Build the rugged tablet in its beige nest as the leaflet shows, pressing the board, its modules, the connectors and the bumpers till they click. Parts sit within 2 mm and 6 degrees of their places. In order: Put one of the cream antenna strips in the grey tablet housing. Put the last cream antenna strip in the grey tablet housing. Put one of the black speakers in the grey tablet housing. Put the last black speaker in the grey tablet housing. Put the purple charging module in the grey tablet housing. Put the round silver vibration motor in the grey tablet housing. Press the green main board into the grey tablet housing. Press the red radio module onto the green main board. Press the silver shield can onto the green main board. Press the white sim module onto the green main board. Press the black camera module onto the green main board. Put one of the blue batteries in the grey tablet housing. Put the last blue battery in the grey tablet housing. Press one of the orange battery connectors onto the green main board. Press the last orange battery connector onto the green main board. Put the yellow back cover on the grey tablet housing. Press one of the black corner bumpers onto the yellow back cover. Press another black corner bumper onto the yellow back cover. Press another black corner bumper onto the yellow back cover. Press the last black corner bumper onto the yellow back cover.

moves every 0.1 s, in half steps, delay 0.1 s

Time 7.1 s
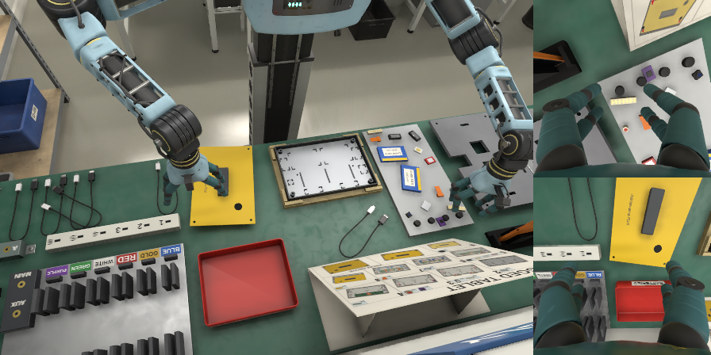C559 R466669340500600500598500521112t519434631i519566631m481566631r481434631e417592393 L649692347496598480402500519055t519536631i519465631m481465631r481535631e640627433

R392528550
R409518544
R429510535
R456504523
hold
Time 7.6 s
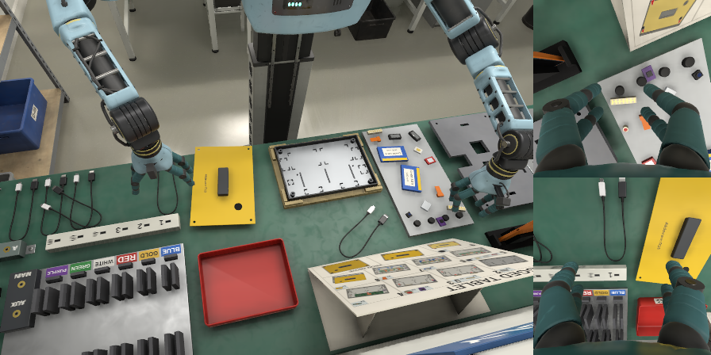C559 R446674349500600500598500521112t519434631i519566631m481566631r481434631e409590409 L649692347496598480402500519055t519536631i519465631m481465631r481535631e640627433

hold
hold
hold
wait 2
R500498504 L500498504
hold
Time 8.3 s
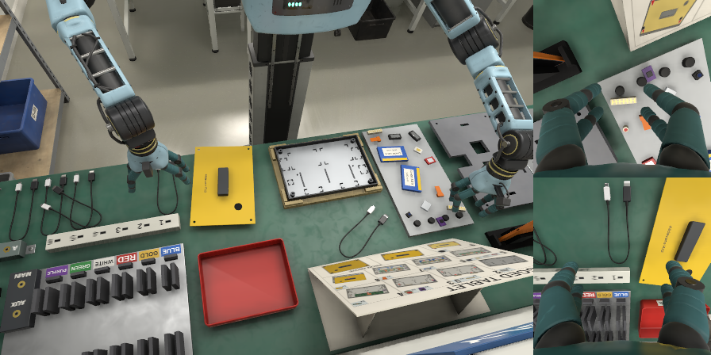C559 R444674350500600500598500521112t519434631i519566631m481566631r481434631e408589411 L649692347496598480402500519055t519536631i519465631m481465631r481535631e640627433

L500498504
hold
hold
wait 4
L498514499500488500500
L498530496500480500500
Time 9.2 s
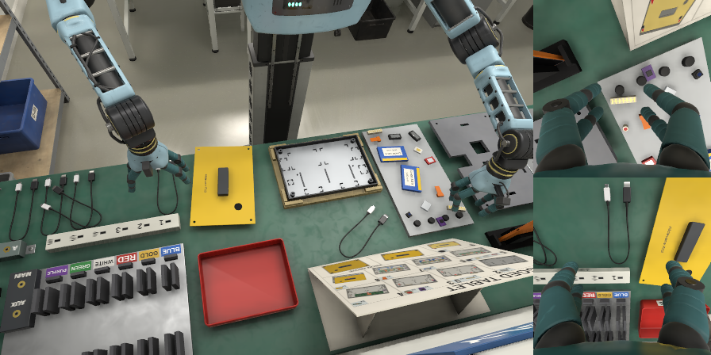C559 R444674350500600500598500521112t519434631i519566631m481566631r481434631e408589411 L649692347496598480402500519055t519536631i519465631m481465631r481535631e641627434

L497536498498480499500
L498532499
L499524502
L501516503t500494500i500506500m500506500r500494500
L501508503500500500500t500488500i500512500m500512500r500488500
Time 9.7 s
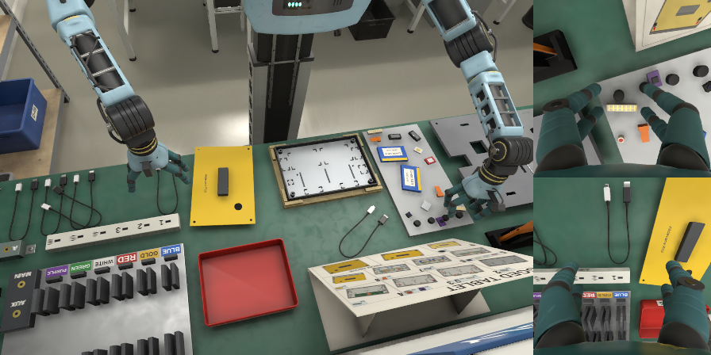C559 R444674350500600500598500521112t519434631i519566631m481566631r481434631e408589411 L648699346499598479400500509055t519536631i519465631m481465631r481535631e638629432

L499504502t500488500i500512500m500512500r500488500
L499502502t500488500i500512500m500512500r500488500
Lt500492500i500508500m500508500r500491500
Lt500492497i500512496m500512496r500487496
Lt500483492i500527488m500529487r500471487
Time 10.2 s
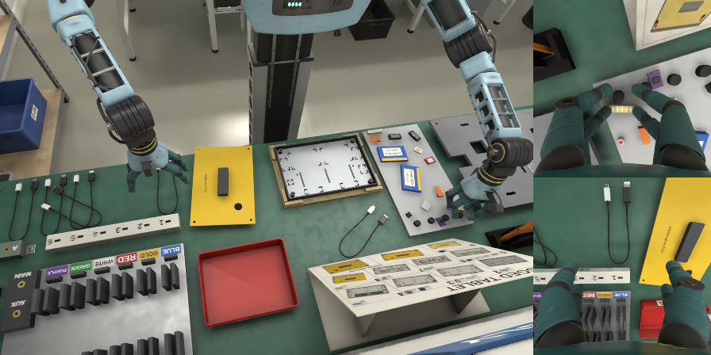C559 R444674350500600500598500521112t519434631i519566631m481566631r481434631e408589411 L648699346498598479400500509023t519519631i519480631m481477632r481523632e638629432

Lt500474486i500538476m500544474r500457474
Lt500477486i500533476m500547469r500454469
Lt500484491i500523484r500454470
Lt500485492i500521485m500546471r500455471
L502492501
L502484501t500486492m500545471
L501470503
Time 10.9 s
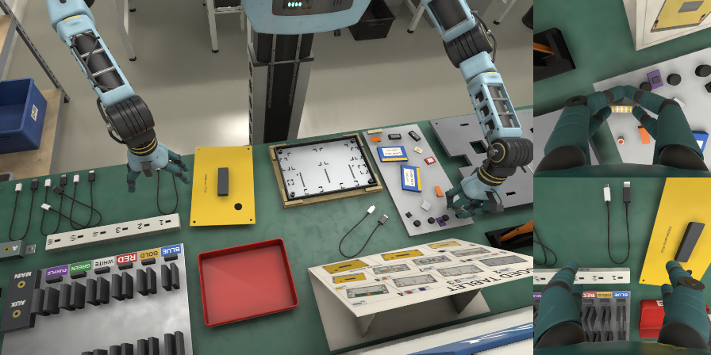C559 R444674350500600500598500521112t519434631i519566631m481566631r481434631e408589411 L648699346498598479400500509000t519507626i519497624m481477631r481523631e638629432

L501458503
L499454502i500520486r500456472
L499460502m500545472
L501472503
hold
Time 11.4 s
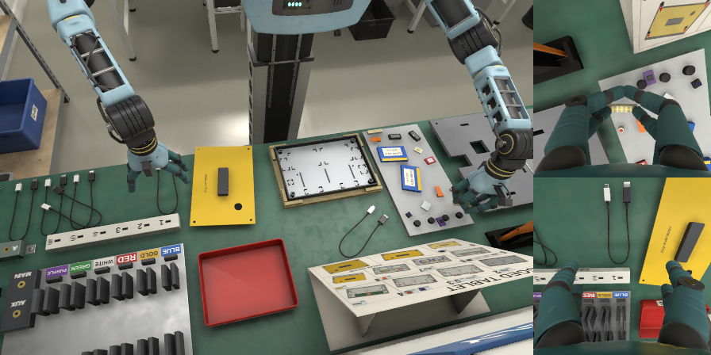C559 R444674350500600500598500521112t519434631i519566631m481566631r481434631e408589411 L648691346499598479400501509000t519507626i519497624m481477631r481523631e640627434

hold
hold
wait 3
L499484502
L492470502e500500500
L472462504500498500500
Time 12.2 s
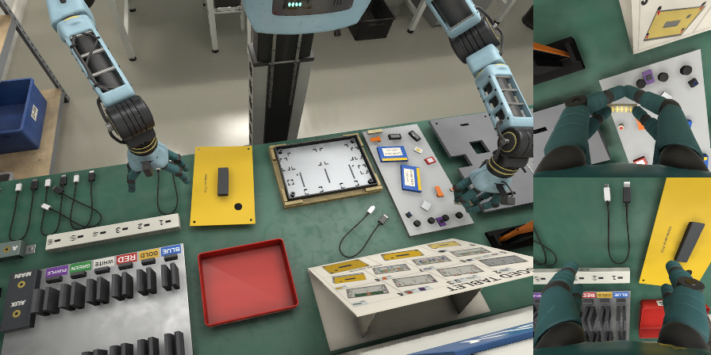C559 R444674350500600500598500521112t519434631i519566631m481566631r481434631e408589411 L648690346498598479400500509000t519507626i519497624m481477631r481523631e641627434

L447466508500494500500
L414478512500492500500
L391488515500490500500
L375496515502490501500
L368500516501488503500
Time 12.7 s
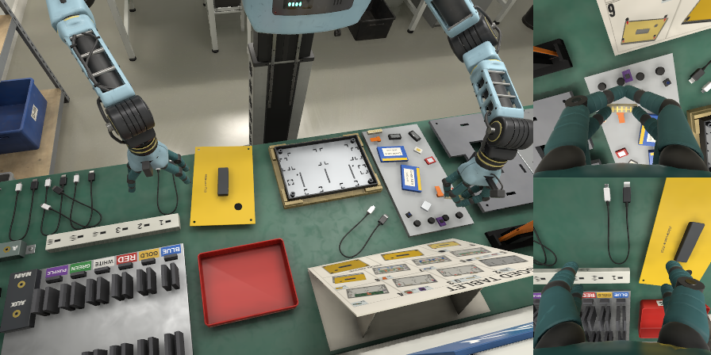C559 R444674350500600500598500521112t519434631i519566631m481566631r481434631e408589411 L636684348500598479400501505000t519507626i519497624m481477631r481523631e641628436

L365500516501488503500e463534488
L365498516499488502500e458538485
L366500519500488500500e452538479
L367500517500488500500e448536474
L367500517502488501500e441532470
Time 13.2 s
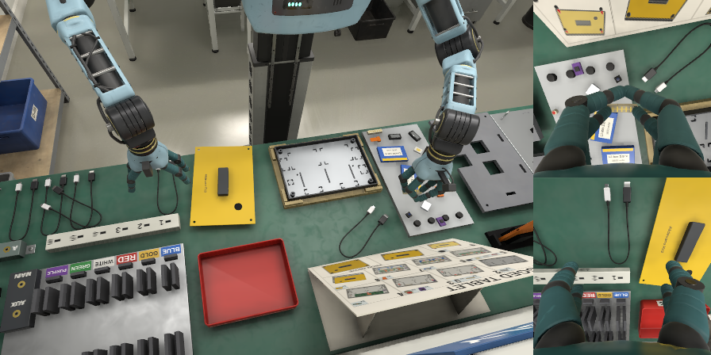C559 R444674350500600500598500521112t519434631i519566631m481566631r481434631e408589411 L607684351501598479400501496000t519507626i519497624m481477631r481523631e634635434

L365498516501488503500e445522463
L365498516499488502500e454506452
L367498517499488502500e463492441
L367498517500488500500e463482432
L369500518502488501500e457476426
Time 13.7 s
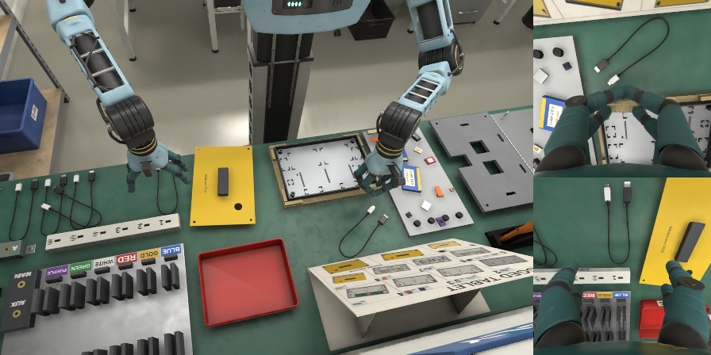C559 R444674350500600500598500521112t519434631i519566631m481566631r481434631e408589411 L579684354503598479401500487000t519507626i519497624m481477631r481523631e623638426

L370502517502488501500e445478428
L377506516501490503500e438480436
L404526513499492502500e444492458
L434546510499494502500
L465554508
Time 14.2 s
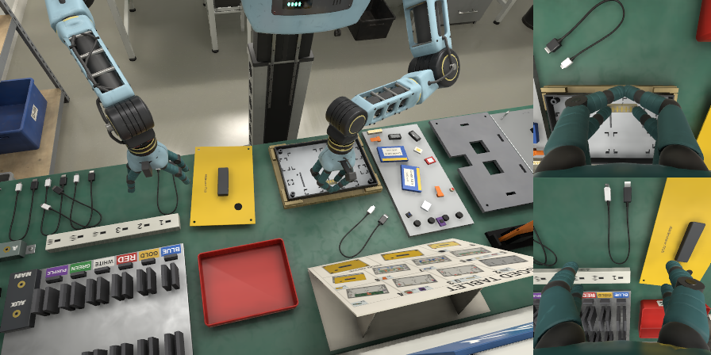C559 R444674350500600500598500521112t519434631i519566631m481566631r481434631e408589411 L554685356505598480402501479000t519507626i519497624m481477631r481523631e612635412

L487548506
L498532503
hold
hold
hold
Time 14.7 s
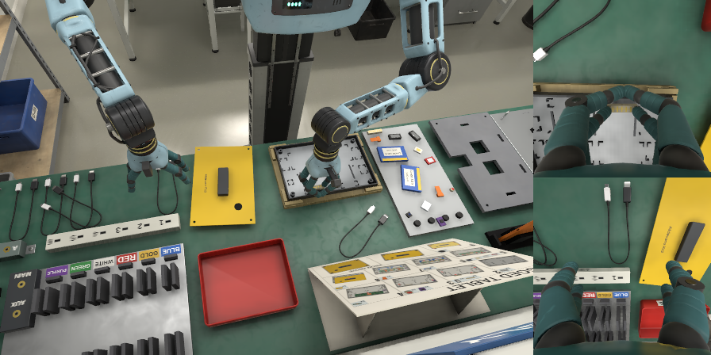C559 R444674350500600500598500521112t519434631i519566631m481566631r481434631e408589411 L548694357505598480403500477000t519507626i519497624m481477631r481523631e608636412

hold
hold
hold
hold
L503500502
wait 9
L496502502500502500500
L495506501
L495508501
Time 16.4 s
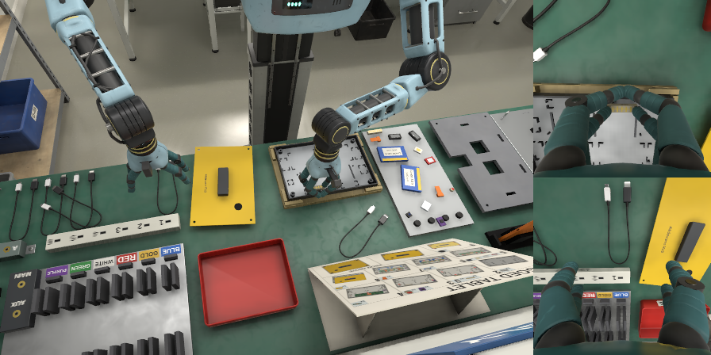C559 R444674350500600500598500521112t519434631i519566631m481566631r481434631e408589411 L548695357505598480403500477000t519507626i519497624m481477631r481523631e608636412

L496508502
L498506503
L501506503
L503506502
L503506502
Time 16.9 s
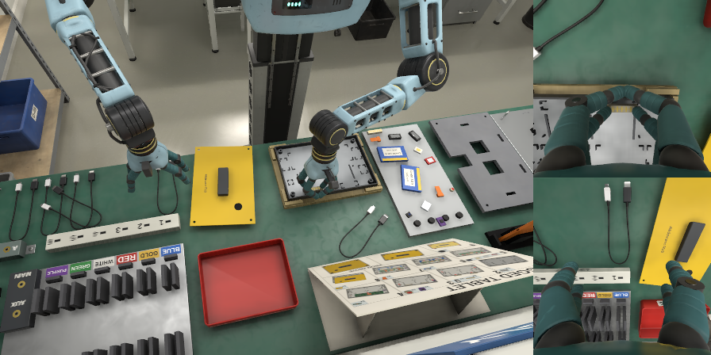C559 R444674350500600500598500521112t519434631i519566631m481566631r481434631e408589411 L547696357505598480402500478000t519507626i519497624m481477631r481523631e607637412

L502504501
hold
hold
hold
hold
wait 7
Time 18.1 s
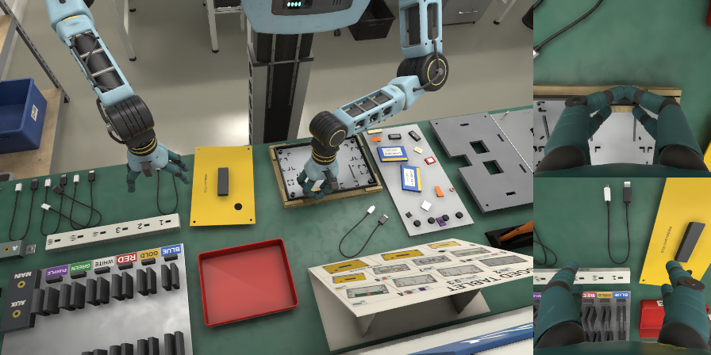C559 R444674350500600500598500521112t519434631i519566631m481566631r481434631e408589411 L547697357505598480402500478000t519507626i519497624m481477631r481523631e607637412

hold
L501498503m500544472
Lt500495498i500510495m500534483r500466483
Lt500513504i500487505m500510496r500491496
Lt500526505i500470507m500491500r500510500
Lt500525505i500469507m500488500r500513500
Lt500516502i500477503m500485500r500515500
Lm500492500r500508500
Lm500497500r500502500
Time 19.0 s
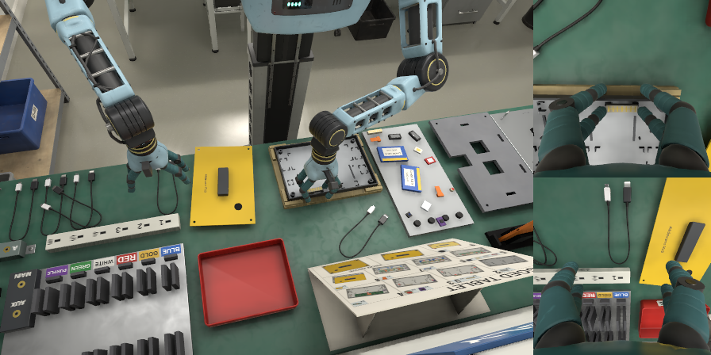C559 R444674350500600500598500521112t519434631i519566631m481566631r481434631e408589411 L547697357505598480402500478047t519533631i519470631m481467631r481533631e607637412

hold
Lm500501500
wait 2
L502484501
L503466502
L508442507500492500500
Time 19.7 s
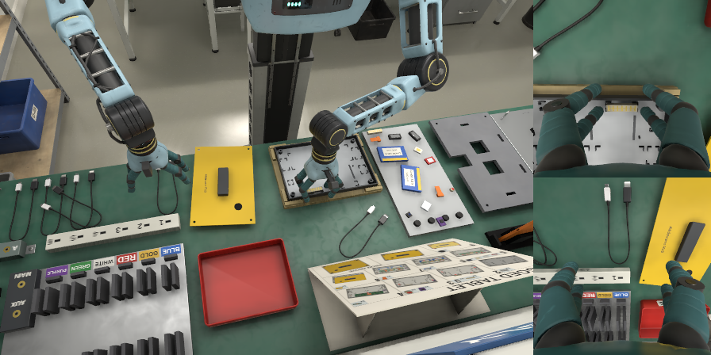C559 R444674350500600500598500521112t519434631i519566631m481566631r481434631e408589411 L547696357505598480402500478053t519535631i519465631m481465631r481535631e607637412

L515428514500482500500e522476483
L528438523500464500500e529476487
L542456531500448500500e536474491
L551476539501436498500e540476495
L555490541503430499500e540474498
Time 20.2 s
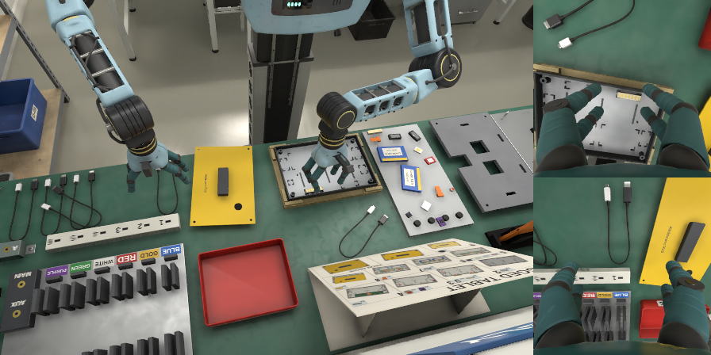C559 R444674350500600500598500521112t519434631i519566631m481566631r481434631e408589411 L552684360509598480410499457053t519535631i519465631m481465631r481535631e612633410

L556496542503430499500e538478502
L555500544503428499500t500501500e536484510
L554500546501428498500e534490513
L553500545501428498500e534488513
L552500546500430500500e535488516
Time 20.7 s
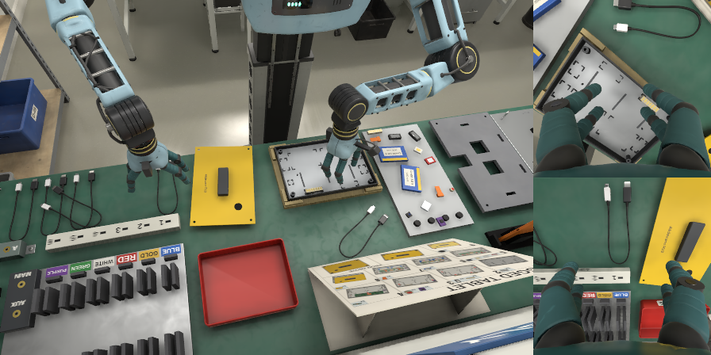C559 R444674350500600500598500521112t519434631i519566631m481566631r481434631e408589411 L562684368516598487438500422054t519535631i519465631m481465631r481535631e621629411

L552500546502430501500e536484514
L551500548503428499500e535490520
L548500549503428499500
L547500551503428499500
L547502551501428498500
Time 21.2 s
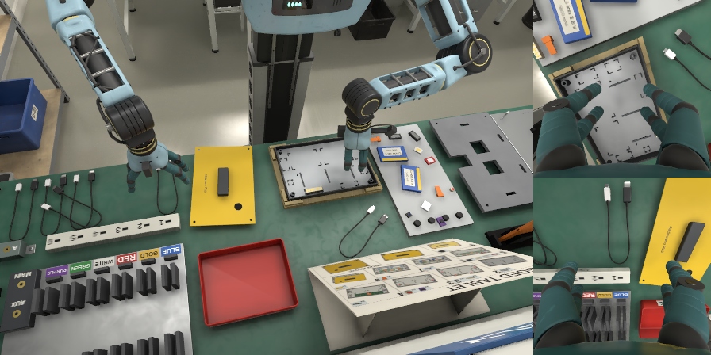C559 R444674350500600500598500521112t519434631i519566631m481566631r481434631e408589411 L573683379520598498490500401054t519535631i519465631m481465631r481535631e629627416

L544500551501430498500
L544500551500430500500
L540500554500430500500
L540500554500430500500
L539500555503430499500
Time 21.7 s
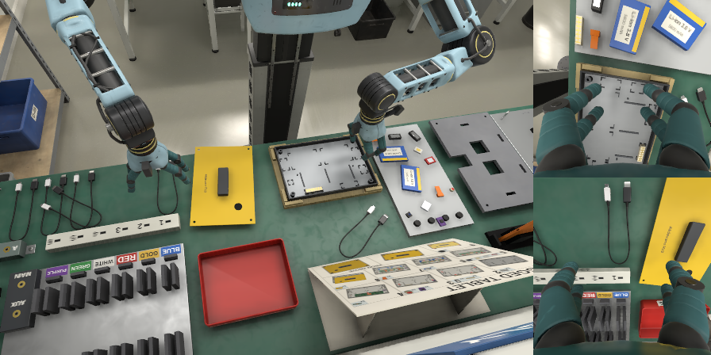C559 R444674350500600500598500521112t519434631i519566631m481566631r481434631e408589411 L582684390519598508541499409054t519535631i519465631m481465631r481535631e636628426

L537500556503430499500
L536500558503430499500
L535500560500430500500
L535500560500430500500
L534500561500430500500
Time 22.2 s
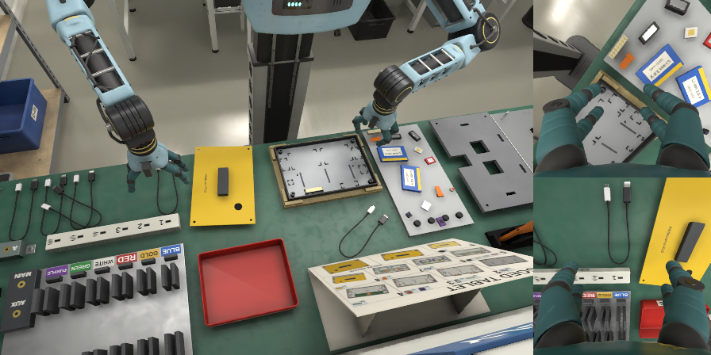C559 R444674350500600500598500521112t519434631i519566631m481566631r481434631e408589411 L589684402512598516581500441054t519535631i519465631m481465631r481535631e643627438

L531500562502430501500
L531500562502432501500
L530500564503432499500
L528502563501432498500
L527514560500434500500
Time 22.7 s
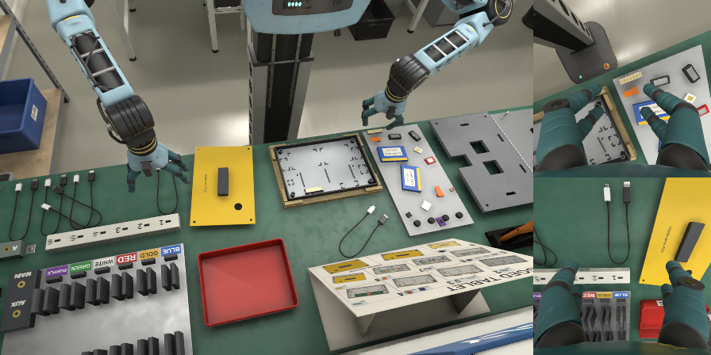C559 R444674350500600500598500521112t519434631i519566631m481566631r481434631e408589411 L596684415502598520599500488054t519535631i519465631m481465631r481535631e650618452

L525528556500440500500
L519542539502458501500
L510546522502476501500
L504534509
L501518505
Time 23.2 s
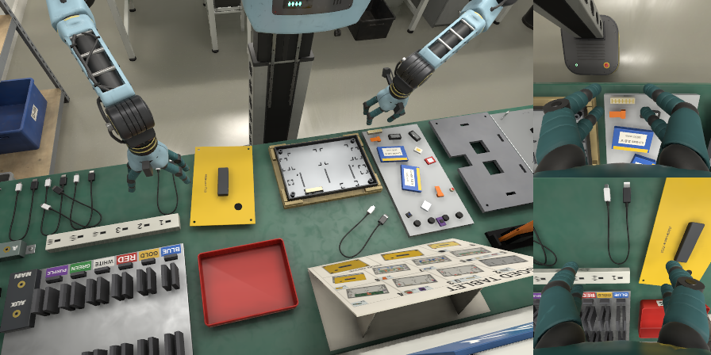C559 R444674350500600500598500521112t519434631i519566631m481566631r481434631e408589411 L599691423495598521598500522054t519535631i519465631m481465631r481535631e654609461

L501506503
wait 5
L500500500
hold
L499500502
L499500502
hold
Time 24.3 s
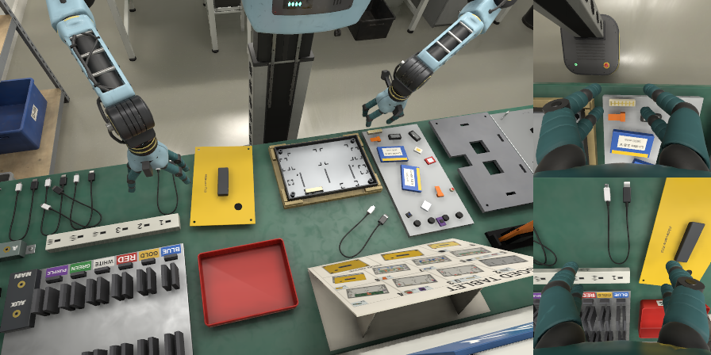C559 R444674350500600500598500521112t519434631i519566631m481566631r481434631e408589411 L599692423495598521597500522054t519535631i519465631m481465631r481535631e654610461

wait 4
L502516501
L504530500498502499500
L504536500
L504532500
L502524501
